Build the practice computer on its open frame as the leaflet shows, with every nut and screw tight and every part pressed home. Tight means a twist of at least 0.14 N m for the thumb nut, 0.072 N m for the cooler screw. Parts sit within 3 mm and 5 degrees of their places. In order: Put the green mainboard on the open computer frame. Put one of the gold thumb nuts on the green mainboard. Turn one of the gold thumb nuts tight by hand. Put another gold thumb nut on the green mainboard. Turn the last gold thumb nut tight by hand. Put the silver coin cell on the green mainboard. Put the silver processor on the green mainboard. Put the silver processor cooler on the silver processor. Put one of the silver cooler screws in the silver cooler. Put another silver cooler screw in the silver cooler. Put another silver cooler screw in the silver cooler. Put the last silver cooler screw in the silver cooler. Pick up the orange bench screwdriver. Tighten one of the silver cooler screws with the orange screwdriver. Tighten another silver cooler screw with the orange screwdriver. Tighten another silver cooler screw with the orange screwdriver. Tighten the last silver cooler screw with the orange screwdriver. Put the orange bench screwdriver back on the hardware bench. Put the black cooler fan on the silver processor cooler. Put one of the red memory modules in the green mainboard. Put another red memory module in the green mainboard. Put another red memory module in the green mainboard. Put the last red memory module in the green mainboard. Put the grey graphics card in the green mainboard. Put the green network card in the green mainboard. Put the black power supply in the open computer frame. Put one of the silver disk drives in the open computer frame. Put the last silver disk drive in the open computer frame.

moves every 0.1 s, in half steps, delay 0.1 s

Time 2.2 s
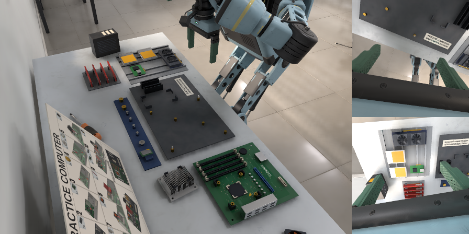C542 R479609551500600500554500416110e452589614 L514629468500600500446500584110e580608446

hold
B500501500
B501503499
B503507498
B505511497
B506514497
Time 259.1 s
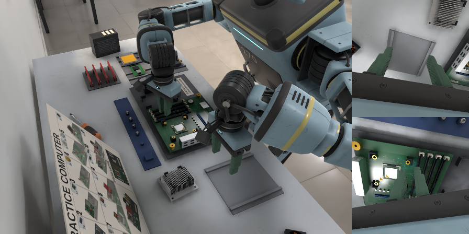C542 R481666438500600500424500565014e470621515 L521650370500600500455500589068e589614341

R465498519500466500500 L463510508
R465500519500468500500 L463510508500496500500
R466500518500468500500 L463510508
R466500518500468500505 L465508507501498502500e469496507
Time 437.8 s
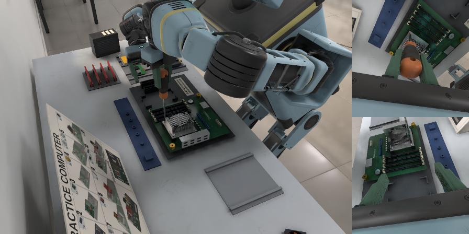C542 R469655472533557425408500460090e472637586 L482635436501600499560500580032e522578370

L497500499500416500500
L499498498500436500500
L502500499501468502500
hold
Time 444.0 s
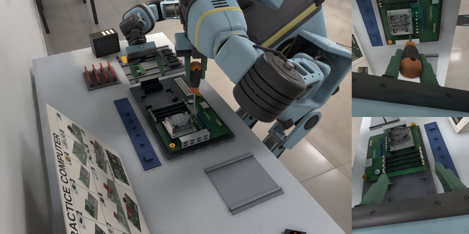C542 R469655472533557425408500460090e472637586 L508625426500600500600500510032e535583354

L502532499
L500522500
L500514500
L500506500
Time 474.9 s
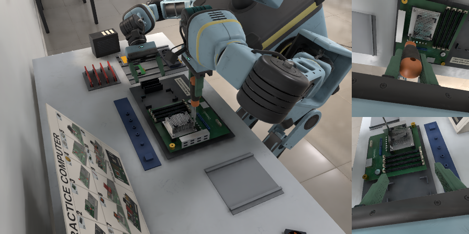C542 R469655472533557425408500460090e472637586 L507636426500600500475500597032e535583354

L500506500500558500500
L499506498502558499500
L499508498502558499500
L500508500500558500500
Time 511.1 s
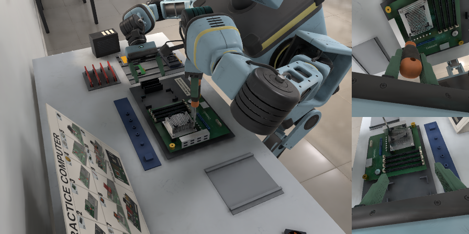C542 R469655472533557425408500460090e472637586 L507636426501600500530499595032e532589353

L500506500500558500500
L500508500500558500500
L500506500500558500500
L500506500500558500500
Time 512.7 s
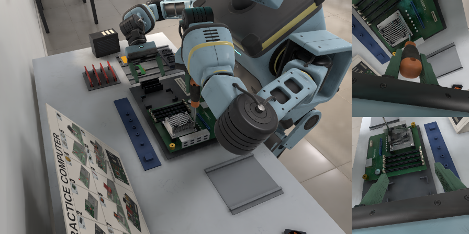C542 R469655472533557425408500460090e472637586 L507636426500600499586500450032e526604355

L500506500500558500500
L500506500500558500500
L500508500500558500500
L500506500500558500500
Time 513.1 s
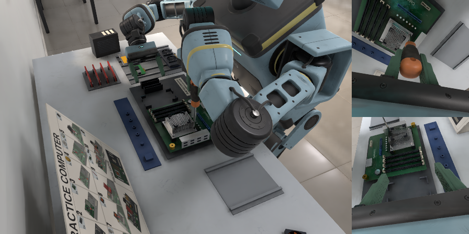C542 R469655472533557425408500460090e472637586 L507636426500600499561499421032e525607355

L500506500500558500500
L500506500500558500500
L500508500500558500500
L500506500500558500500
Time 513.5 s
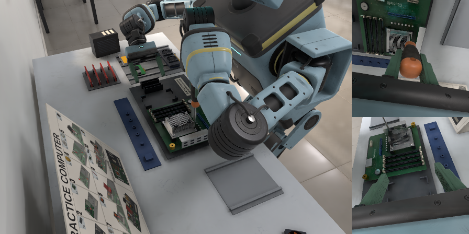C542 R469655472533557425408500460090e472637586 L507636426499600499523499403032e523611356

L500506500500558500500
L500506500500558500500
L500508500500558500500
L497506499501558497500
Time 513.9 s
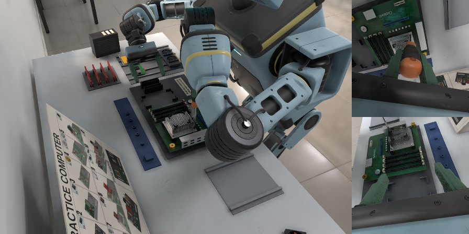C542 R469655472533557425408500460090e472637586 L507636426498600499479499402032e522614357

L497506499501558497500
L500502500500544500500
L500498500500516500500
L500496500500498500500
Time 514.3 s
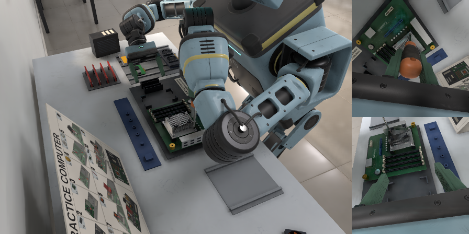C542 R469655472533557425408500460090e472637586 L507636425499600500447499415032e521616358

L500496500500492500500
L500498500500494500500
L502498499500496500500
L502496499
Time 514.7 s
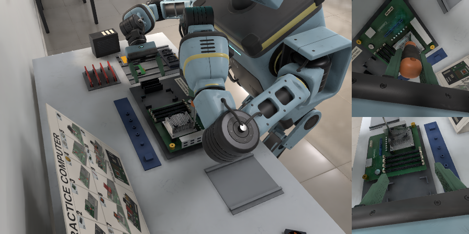C542 R469655472533557425408500460090e472637586 L507636425499600500451499413032e521616358

L500494500
hold
hold
L500498500
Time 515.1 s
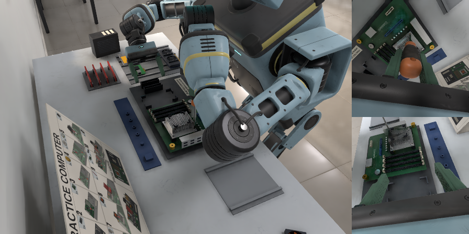C542 R469655472533557425408500460090e472637586 L507635425499600500451499413032e521615358

hold
hold
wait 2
Le504492495
hold
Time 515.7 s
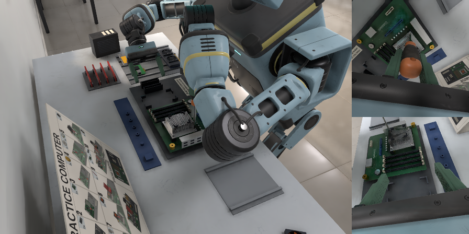C542 R469655472533557425408500460090e472637586 L507635425499600500451499413032e521614358

L500500500500480500500e513466487
L500500500500444500500e530424477
Re501500502 L500498500500418500500e542400477
L502498499501412502500e537420484
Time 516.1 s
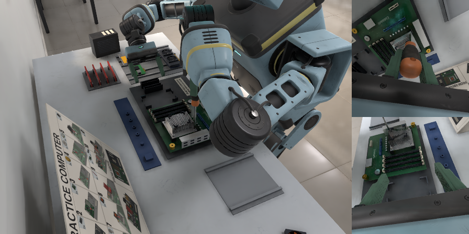C542 R469655472533557425408500460090e472637586 L507635425499600499486499401032e527600354

L503498501501410502500
L499498498502410499500e513472499
L500498500500412500500
L500500500500412500500
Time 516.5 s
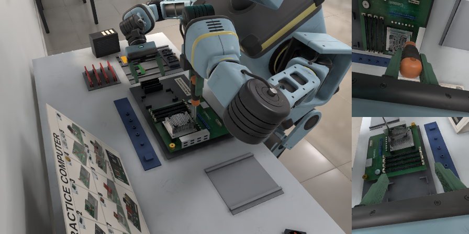C542 R469655472533557425408500460090e472637586 L507635425500600499552500414032e531592353

L501500502500412500500e508478502
L500500500500410500500
L500500500500410500500e512474500
L501500502500412500500
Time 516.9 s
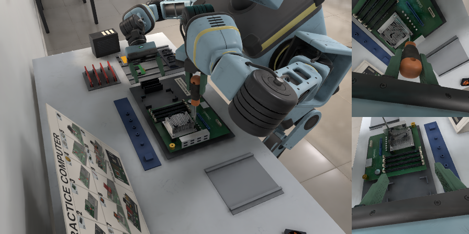C542 R469655472533557425408500460090e472637586 L507635426500600499594500466032e533587353

L501498502500410500500
L501500497502410499500
L498500501500410500500
L500500500500412500500
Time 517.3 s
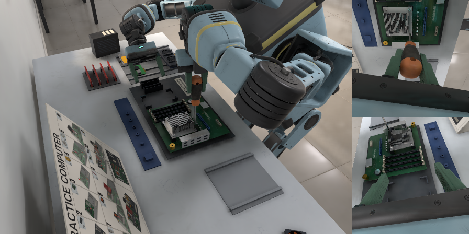C542 R469655472533557425408500460090e472637586 L507635426501600500594499533032e535583354

L498498501500412500500
L500498500500410500500
L500498500500410500500e515472505
L501500502500410500500
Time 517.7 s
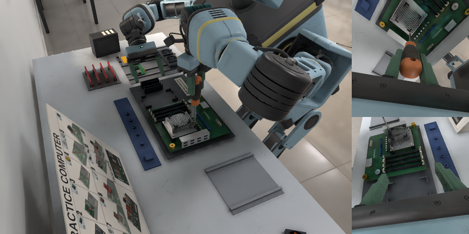C542 R469655472533557425408500460090e472637586 L507635426501600500552500585032e537578355

L500500500500410500500
L500500500500412500500e506496499
L502498499501410502500
L500498500500410500500e500504496
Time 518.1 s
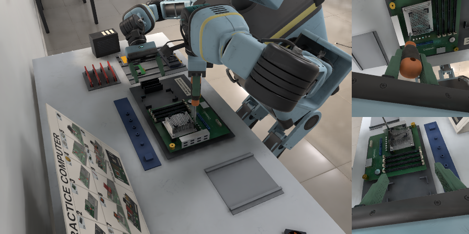C542 R469655472533557425408500460090e472637586 L507635426500600501487499599032e539576355

L498498501500410500500
L498502501500412500500e499500498
L500500500500410500500e501504497
L500500500500410500500
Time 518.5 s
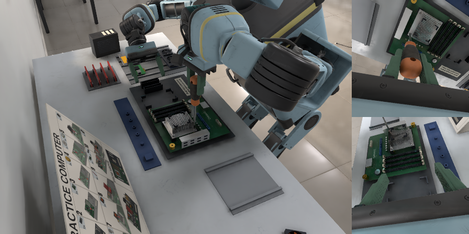C542 R469655472533557425408500460090e472637586 L507635426500600501427500569032e538576355

L502500499501432502500
L502498499501468502500
L500498500500492500500
L498500501
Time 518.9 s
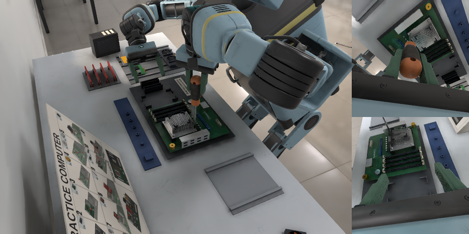C542 R469655472533557425408500460090e472637586 L507635426499600501410499543032e540575355

hold
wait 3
L500502500
L500504500
L500506500
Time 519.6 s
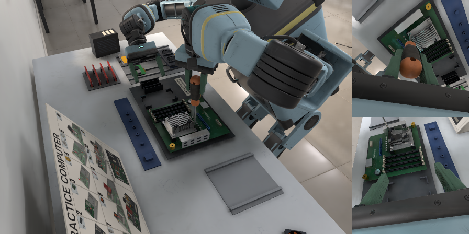C542 R469655472533557425408500460090e472637586 L507635426499600501410499543032e539575356

hold
L500504500
L500504500
L500506500
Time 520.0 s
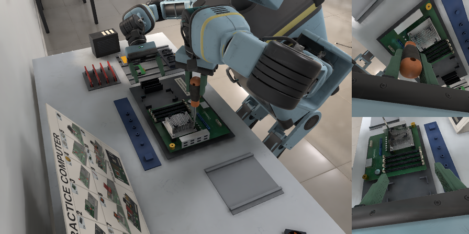C542 R469655472533557425408500460090e472637586 L507636426499600501410499543032e539575356

hold
hold
L500502500
hold
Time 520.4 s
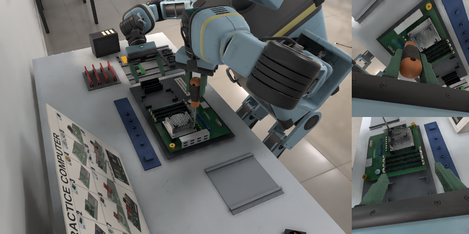C542 R469655472533557425408500460090e472637586 L507636426499600501410499543032e539575356

L502504499
hold
L500506500
hold
L500508496502512499500
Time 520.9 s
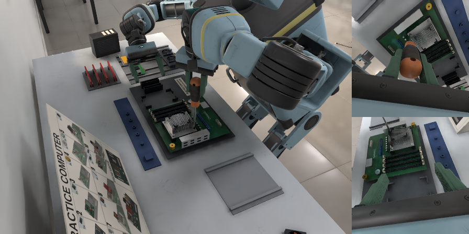C542 R469655472533557425408500460090e472637586 L507636426499600500410499543032e539575356

L500508496502536499500
L502506499500552500500
L499506503497556499500
L498506501499558498500
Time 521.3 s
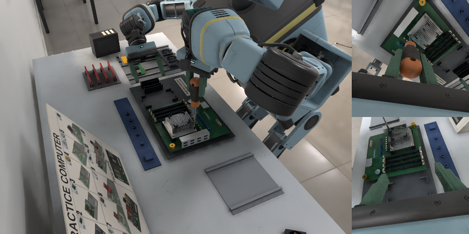C542 R469655472533557425408500460090e472637586 L507636426499600501429499570032e538579355

L502506499500558500500
L502508499500558500500
L502506499500558500500
L498506501499558498500
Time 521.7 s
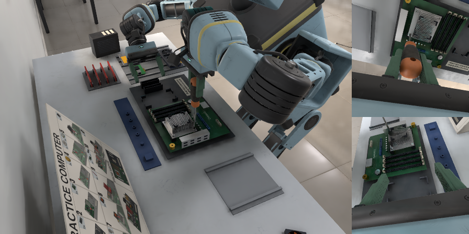C542 R469655472533557425408500460090e472637586 L507636426499600501465499594032e536583354

L498506501499558498500
L502506499500558500500
L498506497502558499500
L498506497502558499500
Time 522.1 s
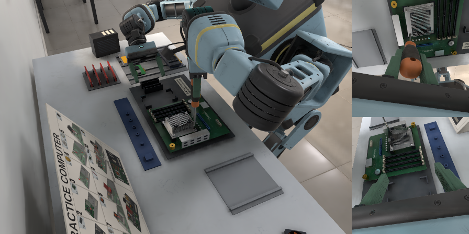C542 R469655472533557425408500460090e472637586 L507636426500600501508499600032e534587353

L499506498500558500500
L501506502498558501500
L501508502498558501500
L499506498500558500500
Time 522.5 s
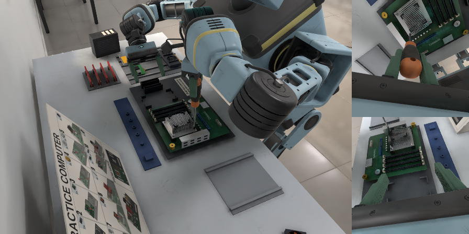C542 R469655472533557425408500460090e472637586 L507636426500600500549500587032e532591353

L500506500500558500500
L500506500500558500500
L500506500500558500500
L500508500500558500500
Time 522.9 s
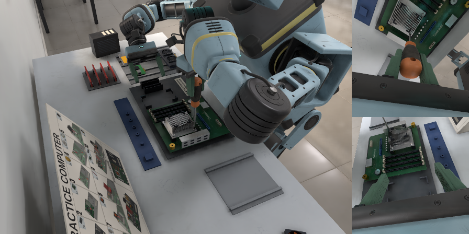C542 R469655472533557425408500460090e472637586 L507636426501600500581500558032e530594353

L500506500500558500500
L500506500500558500500
L498506497502558499500
L498506497502558499500
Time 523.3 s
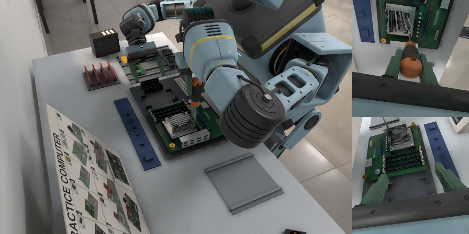C542 R469655472533557425408500460090e472637586 L507636426501600500598499519032e528598354

L500506500500558500500
L501506502498558501500
L500508500500558500500
L500506500500558500500
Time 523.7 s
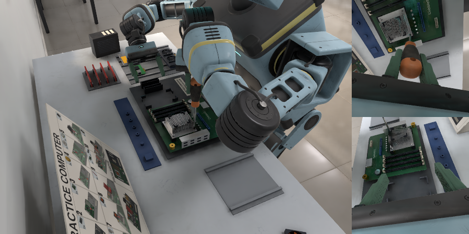C542 R469655472533557425408500460090e472637586 L507636426500600499597500476032e527602354

L500506500500558500500
L500506500500558500500
L500508500500558500500
L500506500500558500500
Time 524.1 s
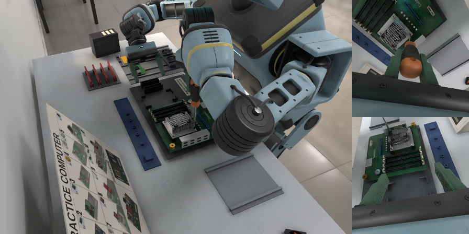C542 R469655472533557425408500460090e472637586 L507636426500600499578500437032e525605355

L500506500500558500500
L498506497502558499500
L500506500500558500500
L500506500500558500500
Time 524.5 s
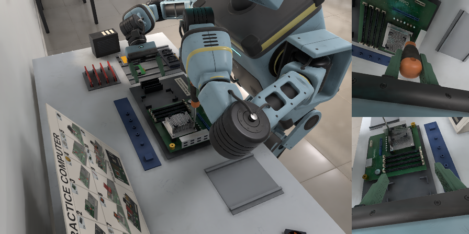C542 R469655472533557425408500460090e472637586 L507636426499600499544500410032e524609356

L500508500500558500500
L500506500500558500500
L500506500500558500500
L502506499500558500500
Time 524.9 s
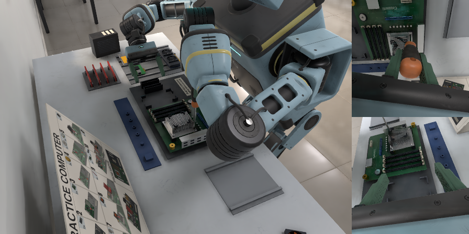C542 R469655472533557425408500460090e472637586 L507636426499600499502499400032e523612357

L502506499500558500500
L498506501499558498500
L498506501499558498500
L498502497502542499500
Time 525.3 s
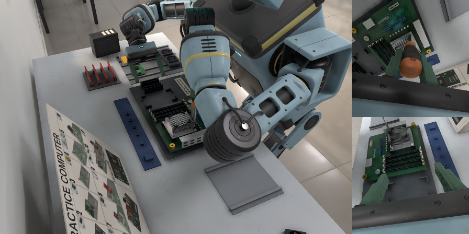C542 R469655472533557425408500460090e472637586 L507636426499600499460499408032e521616358

L498498497502516499500
L500496500500498500500
L501496502498492501500
L501498502498494501500
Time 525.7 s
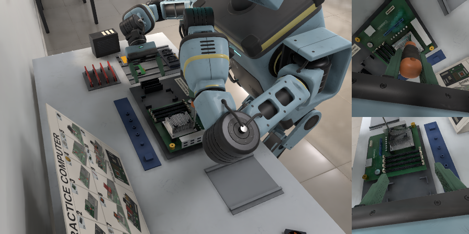C542 R469655472533557425408500460090e472637586 L507636425499600500456499410032e521616358

L500496500500496500500
hold
L500496500
L500496500
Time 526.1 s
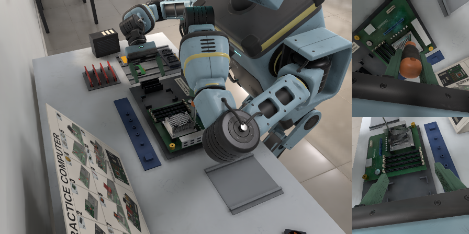C542 R469655472533557425408500460090e472637586 L507635425499600500458499409032e521615358

hold
hold
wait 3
Le504490495
hold
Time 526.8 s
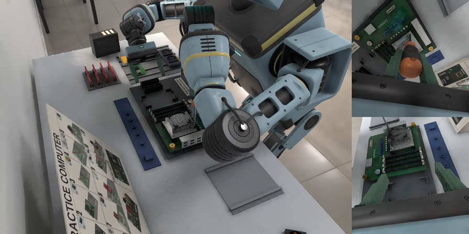C542 R469655472533557425408500460090e472637586 L507635425499600500458499409032e522614358

L500498500500480500500e513468487
L500498500500444500500e529430478
Re500498500 L500500500500418500500e540406478
L500500500500412500500e536418486
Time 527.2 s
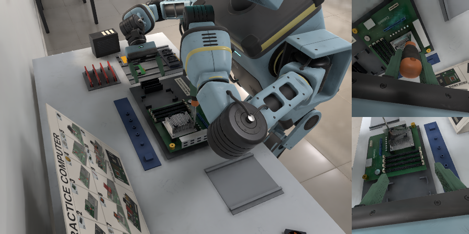C542 R469655472533557425408500460090e472637586 L507635425499600499485499401032e527601354

L497498499500410500500
L498498501500410500500e515470493
L502500499501410502500
L500500500500412500500
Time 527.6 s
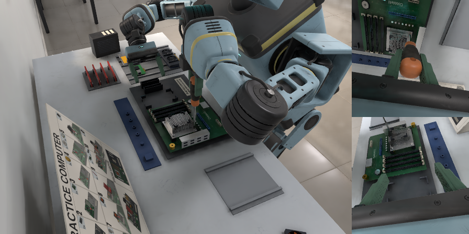C542 R469655472533557425408500460090e472637586 L507635426500600499551499414032e531593353

L501500497502412499500e513476502
L500498500500410500500
L501498502500410500500
L501500502500412500500
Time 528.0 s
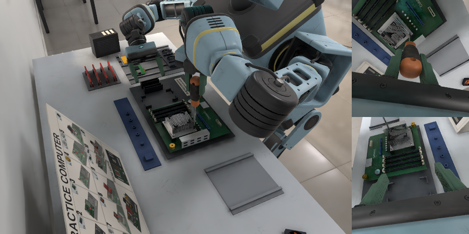C542 R469655472533557425408500460090e472637586 L507635425500600499594499465032e533588354

L500500500500412500500
L500500500500410500500
L498498501500410500500
L500498500500410500500
